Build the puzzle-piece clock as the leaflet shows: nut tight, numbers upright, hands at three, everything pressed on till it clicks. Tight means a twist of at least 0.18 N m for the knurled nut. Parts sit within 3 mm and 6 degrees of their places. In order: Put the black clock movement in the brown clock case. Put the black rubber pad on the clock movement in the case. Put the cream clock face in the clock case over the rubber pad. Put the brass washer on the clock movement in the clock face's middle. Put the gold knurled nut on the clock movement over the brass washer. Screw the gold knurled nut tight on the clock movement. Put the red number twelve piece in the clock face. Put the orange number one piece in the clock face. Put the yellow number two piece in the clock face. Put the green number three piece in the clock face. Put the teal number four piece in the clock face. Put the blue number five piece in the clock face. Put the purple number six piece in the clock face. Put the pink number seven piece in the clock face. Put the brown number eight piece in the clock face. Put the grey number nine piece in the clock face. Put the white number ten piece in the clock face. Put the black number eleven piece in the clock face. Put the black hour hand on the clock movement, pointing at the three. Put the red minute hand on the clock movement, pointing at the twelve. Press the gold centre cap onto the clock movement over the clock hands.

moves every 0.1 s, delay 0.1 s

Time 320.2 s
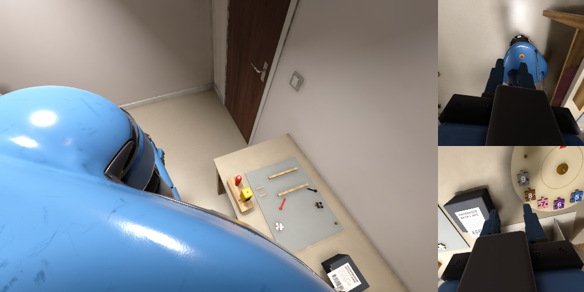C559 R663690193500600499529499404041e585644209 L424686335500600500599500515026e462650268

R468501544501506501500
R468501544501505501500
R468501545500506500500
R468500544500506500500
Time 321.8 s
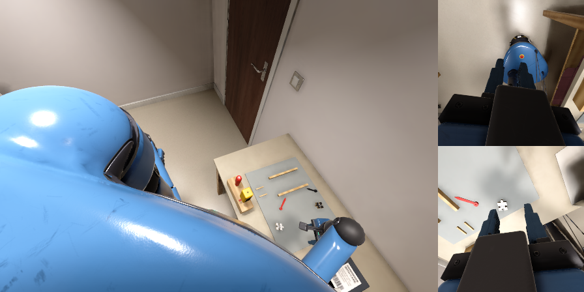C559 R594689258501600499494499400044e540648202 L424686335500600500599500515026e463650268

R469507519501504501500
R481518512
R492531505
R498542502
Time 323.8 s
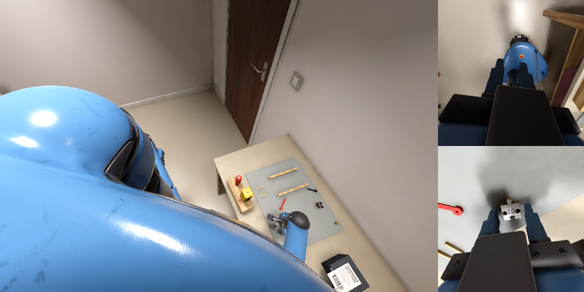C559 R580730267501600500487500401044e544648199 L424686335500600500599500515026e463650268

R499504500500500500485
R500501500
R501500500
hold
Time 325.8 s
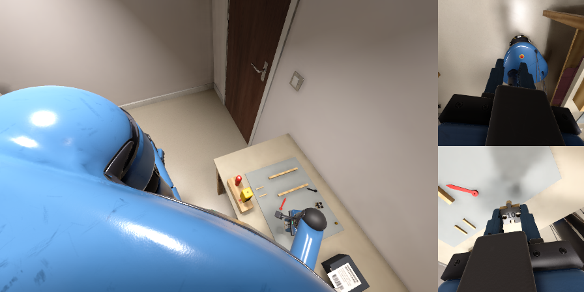C559 R582702266501600500487500401032e542647197 L424686335500600500599500515026e463650268

R542496475499498500500
R545500474499498499500
R545501471
R543500468499498499500
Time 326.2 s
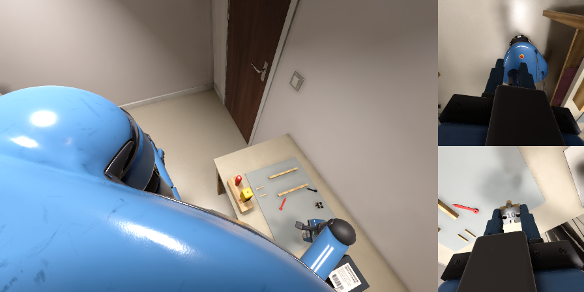C559 R599699256500600500490500400032e539648204 L424686335500600500599500515026e463650268

R537499463499497499500
R532500458
R530500456500498500500
R530500456
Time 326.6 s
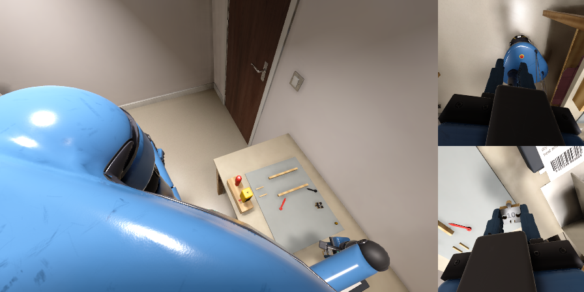C559 R616699239500600500493500400032e541649211 L424686335500600500599500515026e463650268

R529500456499498500500
R529500456498497499500
R529500455499498499500
R528500455499498500500
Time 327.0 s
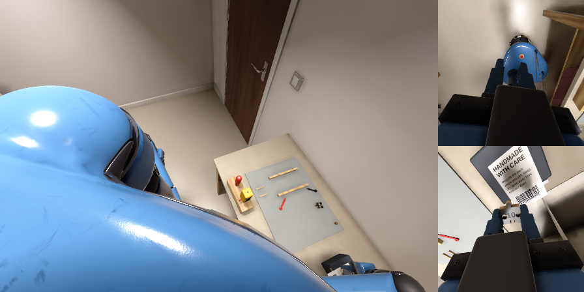C559 R629699220500600500497500400032e550650215 L424686335500600500599500515026e463650268

R528500455499498500500
R528500455499498500500
R529500455499498500500
R529499456499498500500
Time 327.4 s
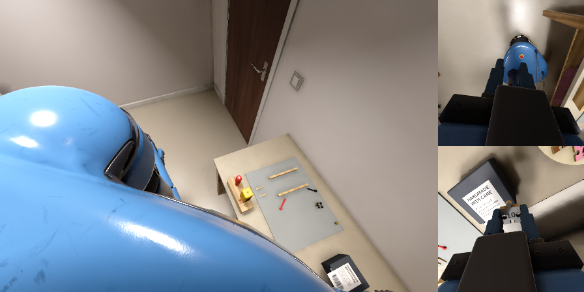C559 R641699200500600500500500400032e563650214 L424686335500600500599500515026e463650268

R529499456499497499500
R529499455
R528499455500498500500
R527499457500498500500
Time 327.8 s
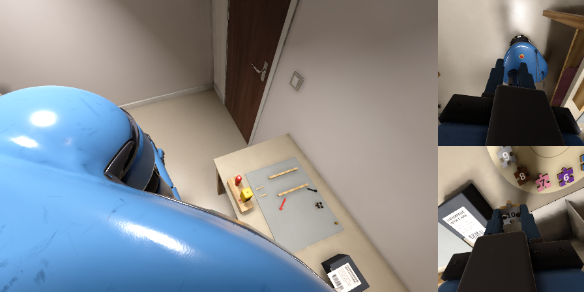C559 R653699180500600500503500400032e578646207 L424686335500600500599500515026e463650268

R522502466499498500500
R515507477
R508516488
R503523496
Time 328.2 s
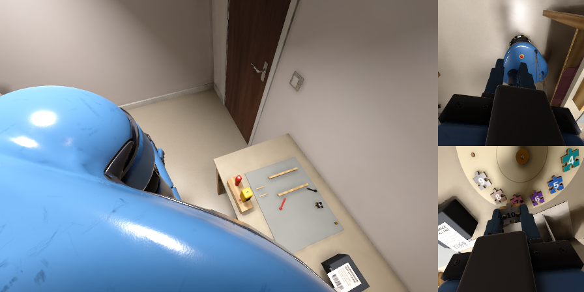C559 R663700166499600500506500400032e590640199 L424686335500600500599500515026e462650269

R500527500
R499527501500500499500
R500521500
R500513500
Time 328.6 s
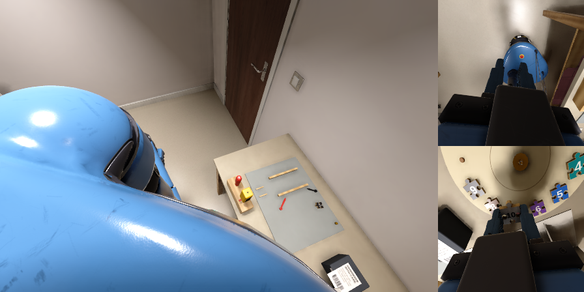C559 R664712164500600500506500400032e592639197 L424686335500600500599500515026e463650268

R500506500
hold
hold
hold
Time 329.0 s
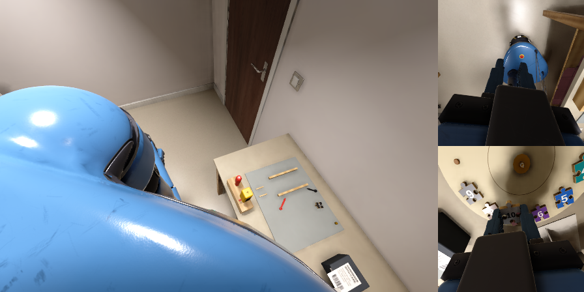C559 R664715164500600500506500400032e593639197 L424686335500600500599500515026e463650268

hold
hold
B498498503
B493493513
B485487527
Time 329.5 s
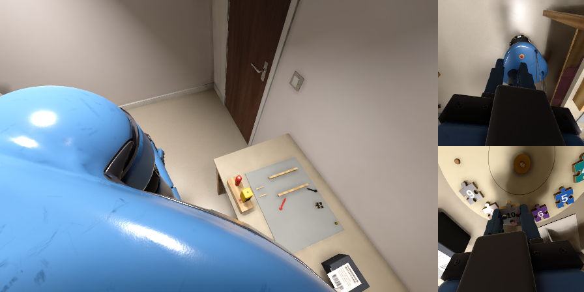C559 R664715164500600500506500400032e593639197 L424686334500600500599500515026e463650268

B479480539
B475475546
B472473551
B472473552
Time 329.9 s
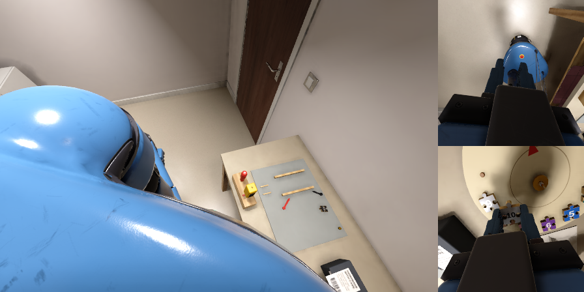C559 R664715164500600500506500400032e593639196 L424686334500600500599500515026e463650268

B475475548
B479479540
B485486528
B493493515
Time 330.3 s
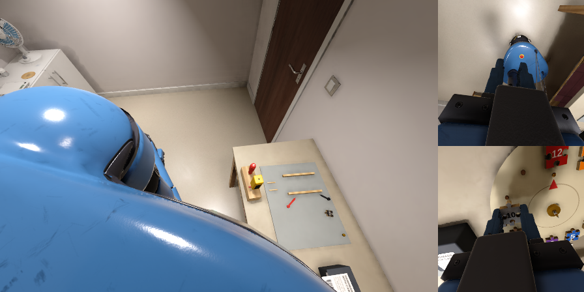C559 R663716165500600500506500400032e593639198 L424686335500600500599500515026e463650270

hold
hold
hold
hold
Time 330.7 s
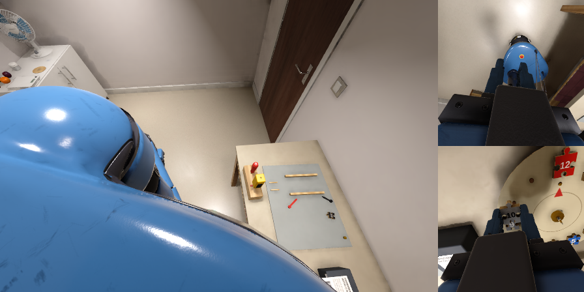C559 R664715164500600500506500400032e593639197 L424686335500600500599500515026e463650268

hold
R500502498
R499510495
R498517493
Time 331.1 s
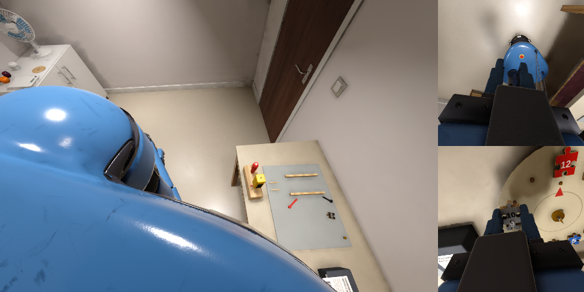C559 R663716165500600500506500400032e593639198 L424686335500600500599500515026e463650269

R498512496
hold
hold
hold
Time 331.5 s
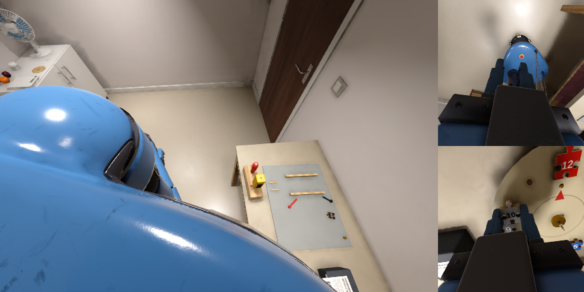C559 R663721162500600500506500400032e594638195 L424686335500600500599500515026e463650268

hold
hold
hold
R500499501
hold
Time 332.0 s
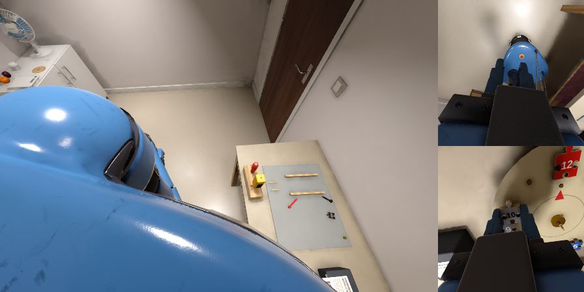C559 R663721162500600500506500400032e594638196 L424686335500600500599500515026e463650268

hold
R500500500
hold
R501504500500500500490
R501510500500500500490
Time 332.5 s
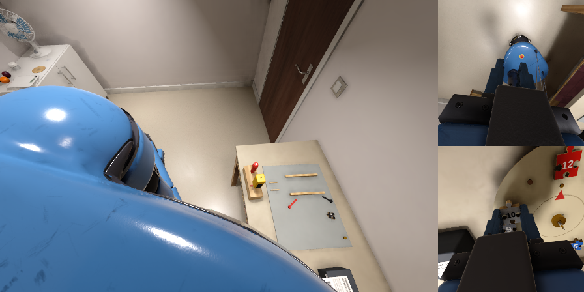C559 R663721163500600500506500400032e594638196 L424686335500600500599500515026e463650268

R501513500500500500490
R500513500
R500510500
R500507500
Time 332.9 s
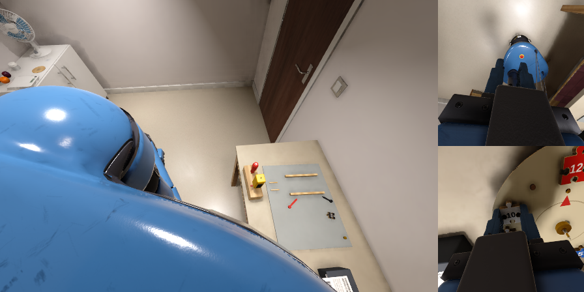C559 R663726163500600500506500400031e597636195 L424686335500600500599500515026e463650268

R500506500
hold
hold
hold
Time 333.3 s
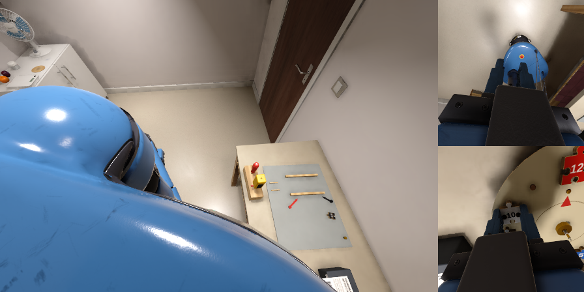C559 R664726162500600500506500400031e599635194 L425686334500600500599500515026e464650268

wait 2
R500504500
R500503500500500500514
R500502500500500500510
hold
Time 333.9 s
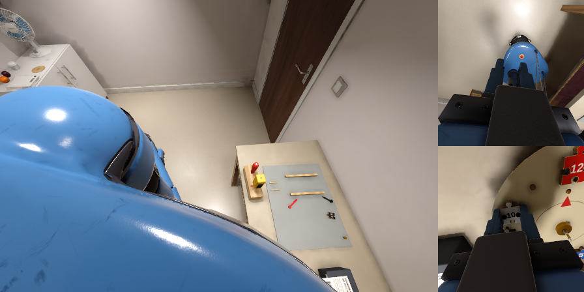C559 R664726162500600500505500400031e598636194 L424686335500600500599500515026e463650268

hold
hold
hold
R500499501
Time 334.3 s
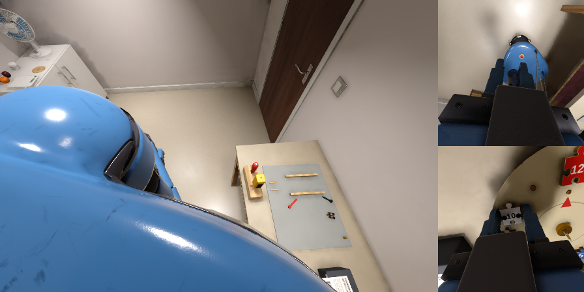C559 R663726163500600500506500400041e597636194 L424686335500600500599500515026e463650268

R500489502500498500500
R500480506500496500500
R501483517500489500500
R502493529500480500500
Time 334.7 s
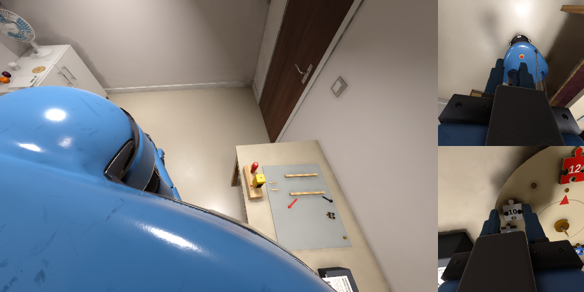C559 R663722164500600500509500400041e594638196 L424686335500600500599500515026e462650268

R506499540500473500500
R508500547500469500503
R508500548500467500500
R507499546500466500500
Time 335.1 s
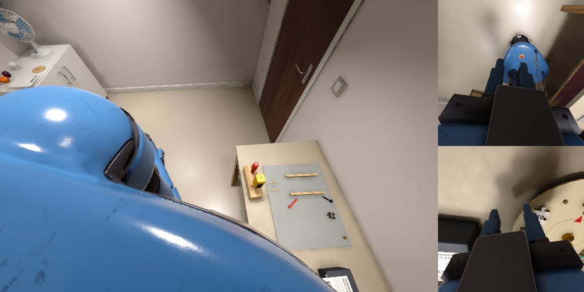C559 R666720180500600499546499411041e592640204 L424686335500600500599500515026e463650268

R507499546501466500500
R506500548501466501500
R506500549500466500500
R506500549500467500500
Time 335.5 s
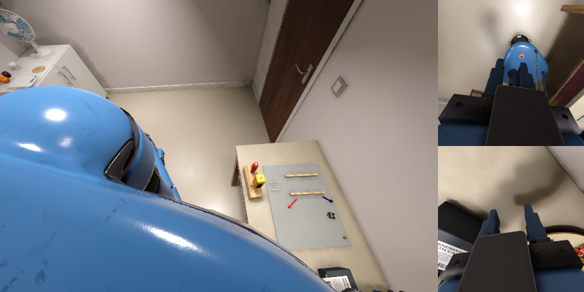C559 R669720202500600500584500446044e592641211 L424686335500600500599500515026e463650268

R503501549501467500500
R499500548501466500500
R494500547500466500500
R490500547500467500500
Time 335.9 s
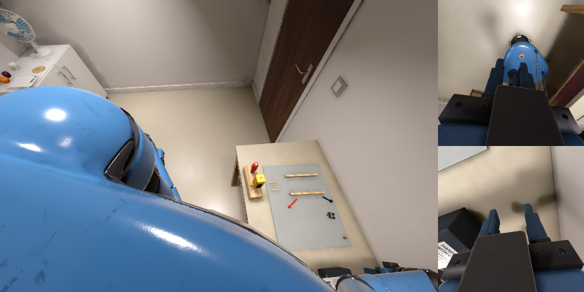C559 R670720223500600500600500496044e593641218 L424686335500600500599500515026e462650268

R488500546501467500500
R487500546501466500500
R485500547500466500500
R485499547500467500500
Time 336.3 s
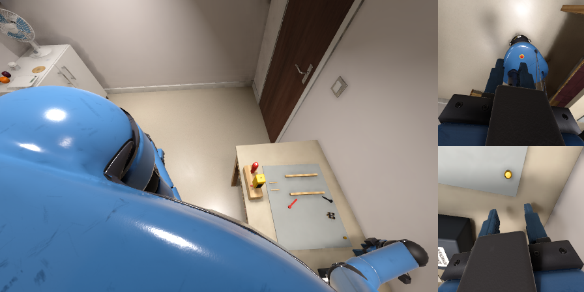C559 R665720244500600500588500547044e590642225 L424686335500600500599500515026e463650268

R485499546501467500500
R485500545501467500500
R486500543500468500500
R488500540500470501500
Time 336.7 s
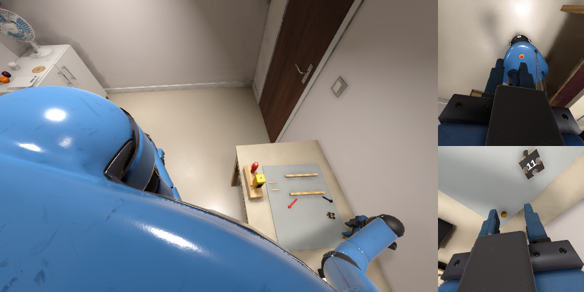C559 R658720265500600500554500584044e588641232 L424686335500600500599500515026e463650268

R491505531501478501500
R494510520501487500500
R497508510501494500500
hold
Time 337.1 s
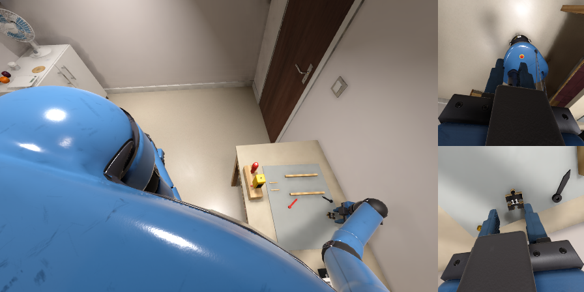C559 R654723279500600500521500598044e590639239 L424686334500600500599500515026e463650268

hold
hold
hold
R499507500
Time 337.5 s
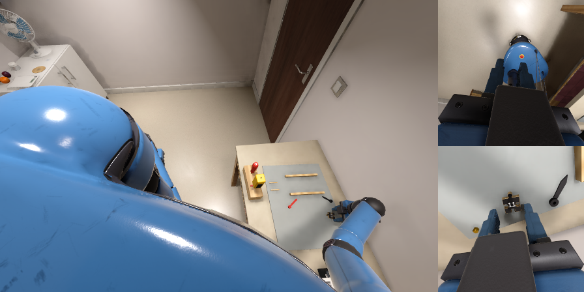C559 R654723280500600500520500598044e590639239 L424686335500600500599500515026e463650268

R499514501
R500516502
R501515501
R501510500
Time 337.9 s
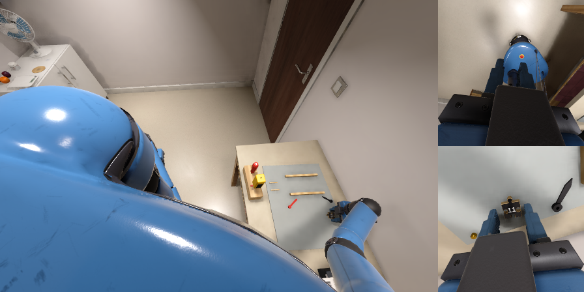C559 R654728280500600500520500598044e593637241 L424686335500600500599500515026e463650268

R501504500500500499485
hold
hold
hold
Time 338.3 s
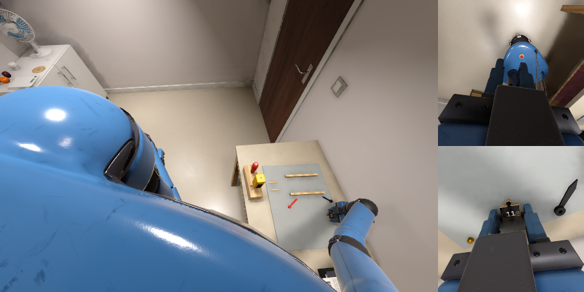C559 R654731280500600500520500598036e594636242 L424686335500600500599500515026e462650268

hold
hold
hold
R500493500
R500485500500501500500
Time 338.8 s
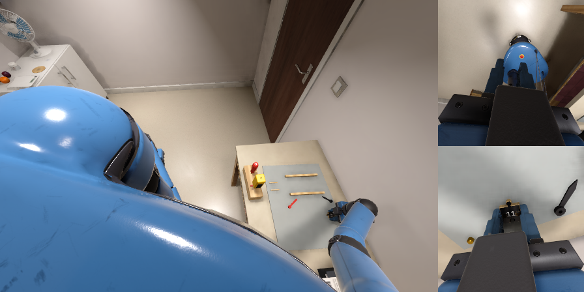C559 R654731280500600500520500598032e594636242 L424686335500600500599500515026e462650268

R500473499500502500500
R501466496500504500500
R504471486500511500500
R507481476500520501500
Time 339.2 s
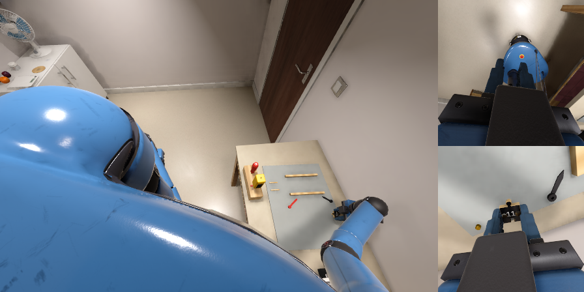C559 R655719279501600501526499597032e589639238 L424686335500600500599500515026e463650268

R509491469500527501500
R512497464499532501500
R512501462499534500500
R512501463500534500500
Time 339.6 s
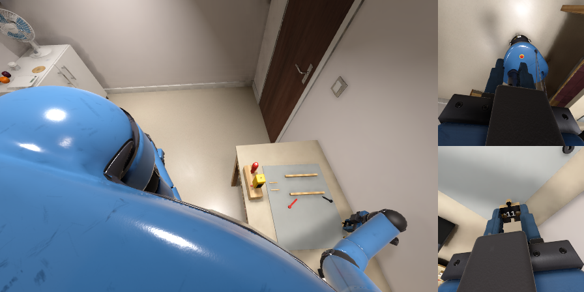C559 R659715265500600500564500577032e588641233 L424686335500600500599500515026e463650268

R512500463500533500500
R513499463500533500500
R512499463499533500500
R512499462499534500500
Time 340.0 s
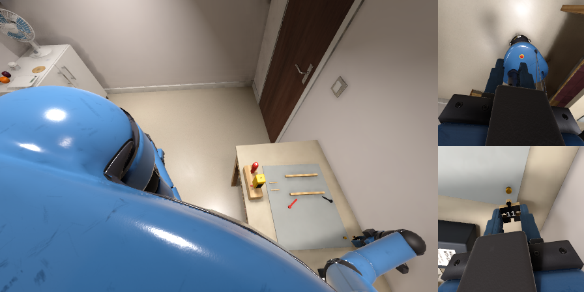C559 R665715248500600500594500534032e589642227 L424686335500600500599500515026e463650268

R511499462500534500500
R509498462500533500500
R506499462500533500500
R504500462499533500500
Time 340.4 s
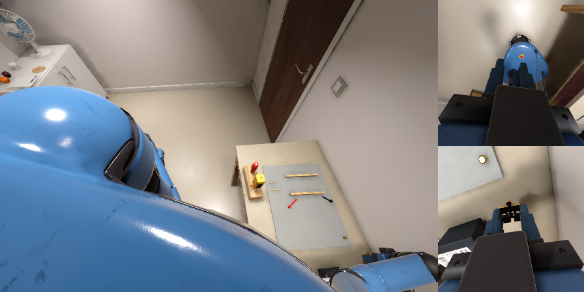C559 R669715231500600500599500483032e591642221 L424686335500600500599500515026e462650268

R502500461499534500500
R501500461500533500500
R500500461500533500500
R502500461500534500500
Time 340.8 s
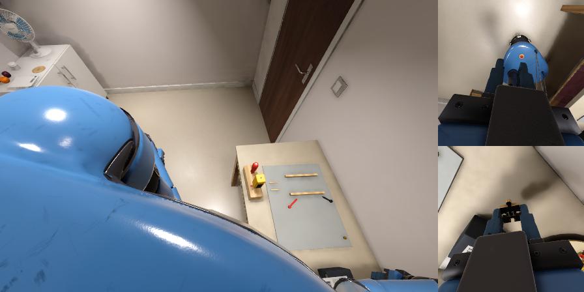C559 R670715213500600501577501436032e591642216 L424686335500600500599500515026e463650268

R502500461499534500500
R501500462499533500500
R501500464500532500500
R502500467500529500500
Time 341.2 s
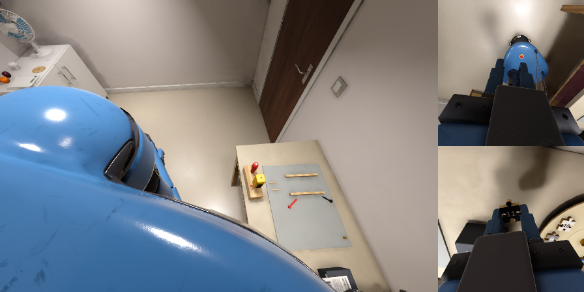C559 R670715196500600500535500406032e593641210 L424686335500600500599500515026e463650268

R502500475500521500500
R502500484499513500500
R501499492499507500500
hold
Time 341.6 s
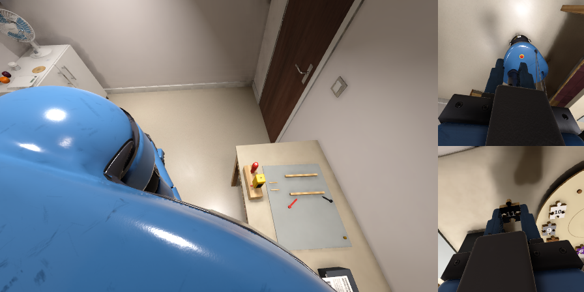C559 R671715187500600500506500400032e595639206 L424686335500600500599500515026e463650269

hold
hold
R500500500
hold
B498499500
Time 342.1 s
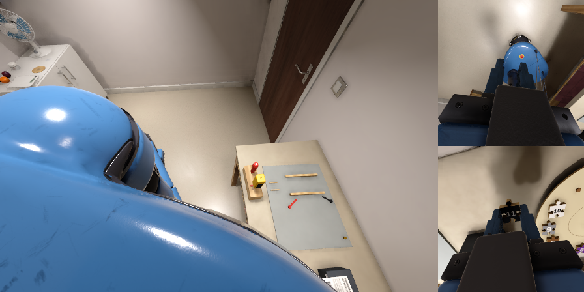C559 R671715186500600500506500400032e595639205 L424686335500600500599500515026e463650268

B491494500
B482488500
B474482500
B469478500
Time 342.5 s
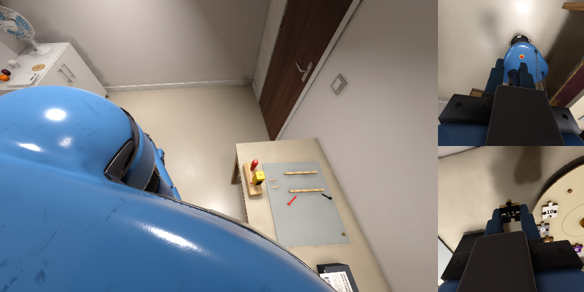C560 R671715185500600499506499400032e596639204 L424687333500600499599500515026e463650268

B465476500
B465477500
B469479500
B475483500
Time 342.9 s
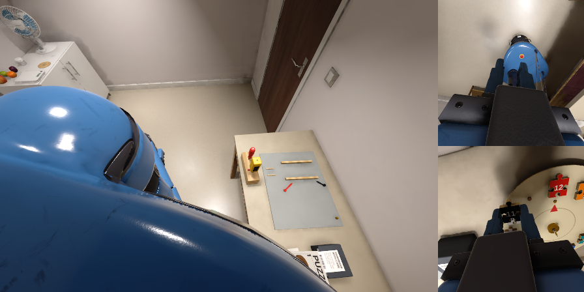C559 R671716187500600500506500400032e595639209 L424686335500600500599500515026e462650272

B483488500
B492494500
hold
hold
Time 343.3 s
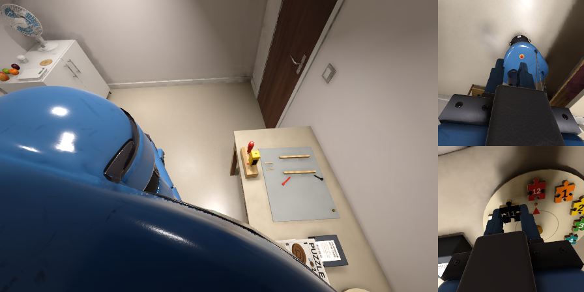C559 R671716187500600500506500400032e596639206 L424686335500600500599500515026e463650270

hold
hold
hold
R500504498
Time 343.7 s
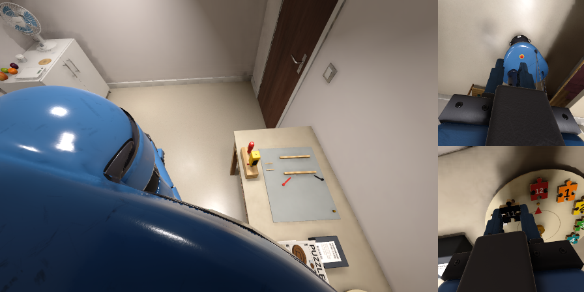C559 R671715186500600500506500400032e596639205 L424686334500600500599500515026e463650268

R500509498
R500511499
R500510499
R500505499
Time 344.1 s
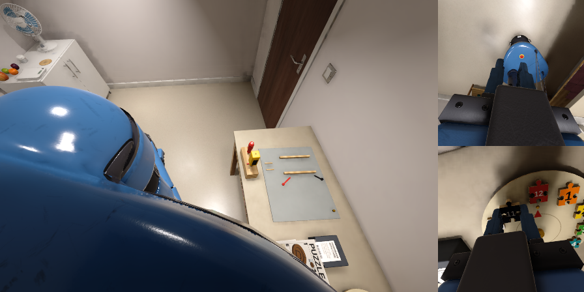C559 R671719186500600500506500400032e596638205 L424686335500600500599500515026e463650268

R500501499
hold
hold
hold
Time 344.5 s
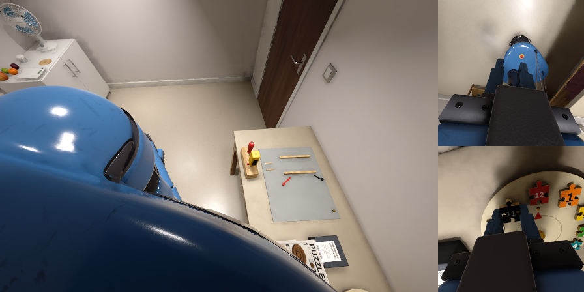C559 R671720186500600500506500400032e597638205 L424686335500600500599500515026e463650268

hold
R500507501500500500490
R501513501500500500490
R501513500500500500490
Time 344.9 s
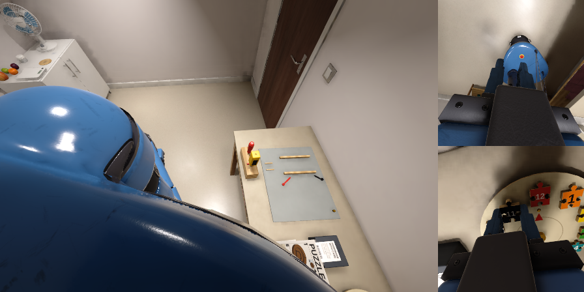C559 R671722186500600500506500400032e598638204 L424686335500600500599500515026e463650268

R500511500
R500508500
R500509500
hold
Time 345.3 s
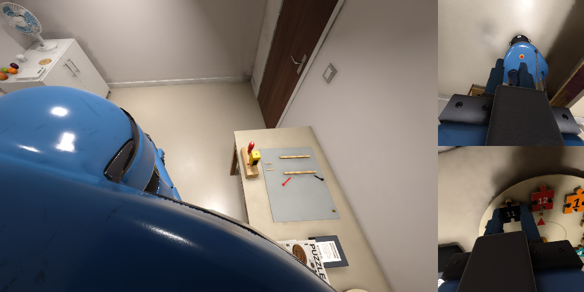C559 R672726186500600500506500400031e602636204 L425686335500600500599500515026e464650268

R501506500
hold
hold
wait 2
R501504500
